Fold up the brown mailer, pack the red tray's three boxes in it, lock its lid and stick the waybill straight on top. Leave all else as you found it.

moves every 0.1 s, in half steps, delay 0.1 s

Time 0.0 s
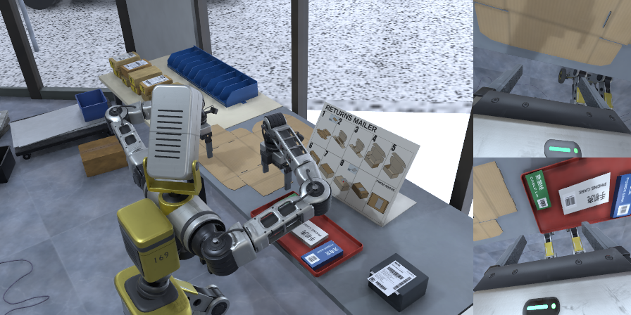C535 R514750569500600500555500416110e537717504 L446766645500600500555500416110e376716628

hold
R500494500 L500494500
R500482500e500482500 L500482500e500482500
R500464500e500464500 L500464500e500464500
R500452500e500454500 L500452500e500454500
R500448500e497452501 L500448500e501450498
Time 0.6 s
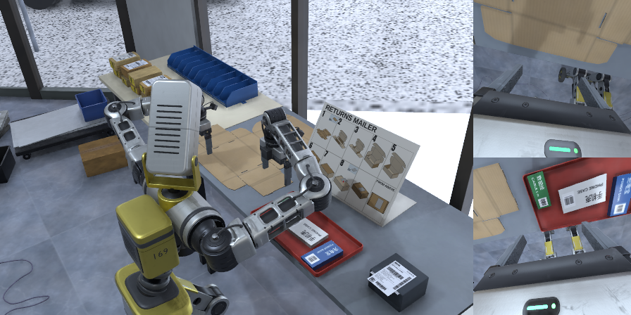C535 R514744569500600500555500416110e537713504 L446761645500600500555500416110e376712628

R500456500e499458502 L500456500e500456500
R500460500e500458500 L500458500e500460500
R500464500e500460500 L500464500e500462500
R500476500e503470499 L500476500e499470502
R500492500
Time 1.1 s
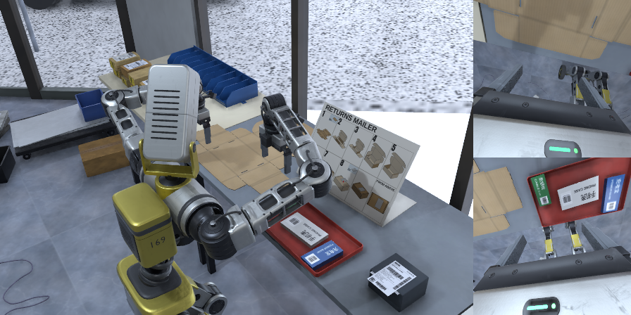C535 R514733569500600500555500416110e537701504 L446749645500600500555500416110e376700628

hold
hold
hold
hold
B500500499
B500500495
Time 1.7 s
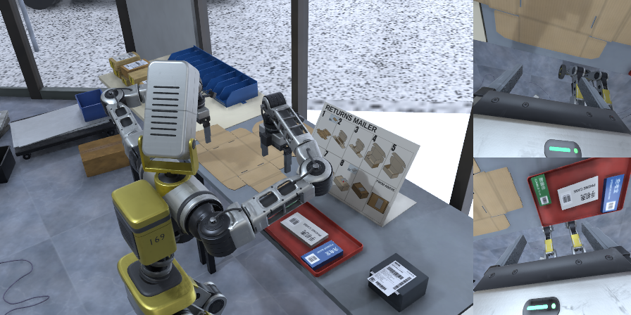C535 R514733569500600500555500416110e537699504 L446749645500600500555500416110e376699629

B500500488
B500500480
B500500473
R501500498 B500500467
B500500461
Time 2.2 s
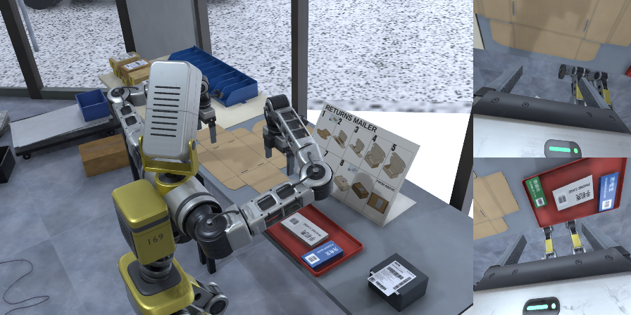C535 R517733564500600500550500413110e536699498 L453749644500600500550500413110e382698631

L503500499 B500500455
B500500449
B500500444
B500500439
B500500434
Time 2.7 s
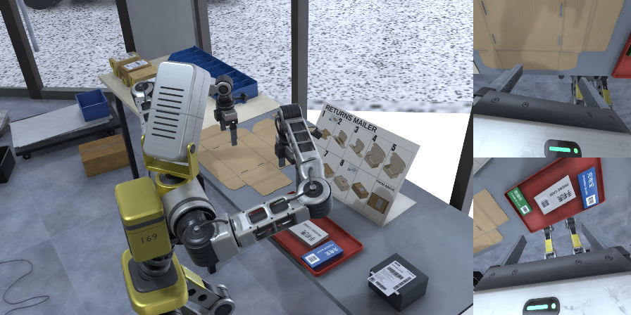C535 R525733548500600500534500406110e532699479 L476749638500600500534500406110e404698638

B500500429
R501500498 B500500426
B500500423
B500500420
L503500499 B500500418
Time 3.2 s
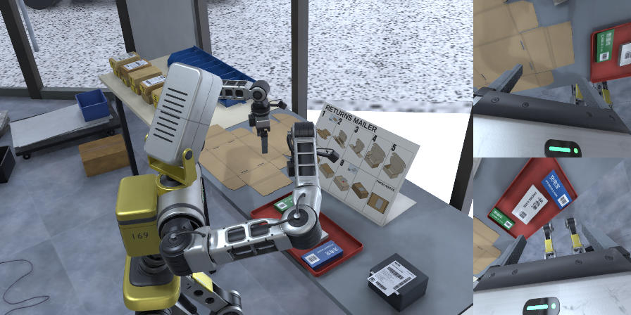C535 R531733521500600500508500400110e520699453 L508749621500600500508500400110e439698640

B500500416
B500500415
B500500415
B500500415
B500500416
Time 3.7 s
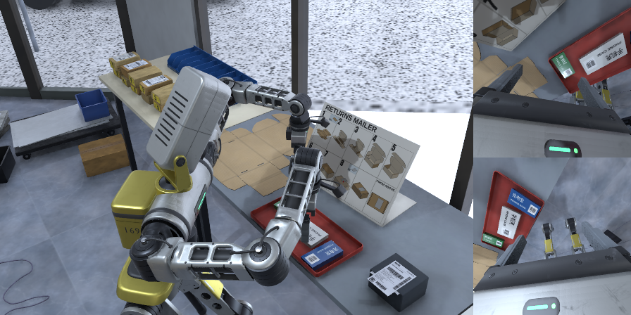C535 R529733490500600500476500403110e497699429 L539749592500600500476500403110e479697631

B500500417
B500500419
B500500421
B500500424
B500500427
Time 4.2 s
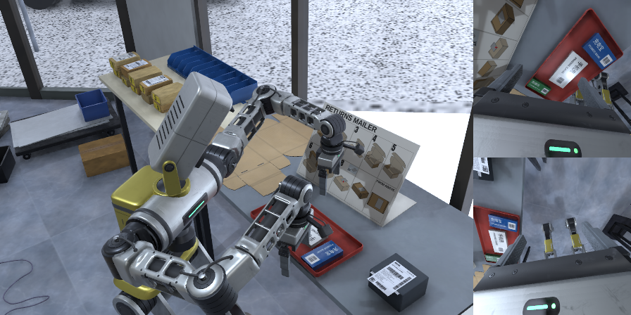C535 R518733461500600500448500415110e469699412 L558749555500600500448500415110e513697611

L499498502 B500500431
B500500436
B500500441
B500500445
B500500451
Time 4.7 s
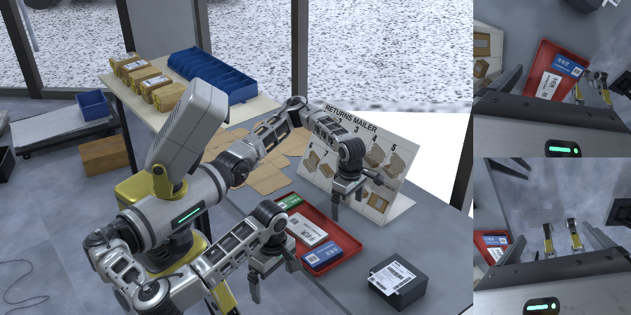C535 R502733440500600500428500431110e443699406 L565749522500600500428500431110e535698587

B500500457
B500500463
R502500501 L499500502 B500500470
B500500477
R501500503 B500500483
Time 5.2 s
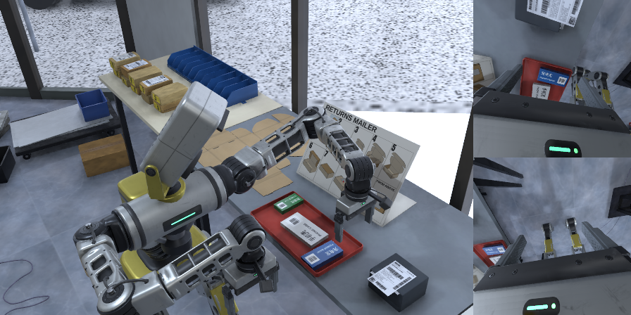C535 R490733430500600500418500443110e426699405 L564749501500600500418500443110e546698570

L501500503 B500500490
hold
hold
hold
hold
